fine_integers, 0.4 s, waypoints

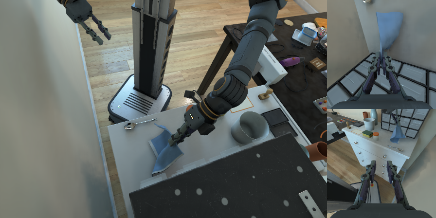R 228 -55 979, 20 88 -42, 97 -22 0, 29. L 455 355 926, 48 -29 -83, -53 65 -54, 4. Camera 655 334 1450, -48 -10 -87, -42 90 13
22845,-5541,97946,-17210,-13771,-10988,2916,45471,35515,92649,-9742,25187,-6590,387

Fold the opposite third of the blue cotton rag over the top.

22836,-5560,97946,-17202,-13761,-11007,2916,43876,37229,90173,-9647,24898,-7552,626
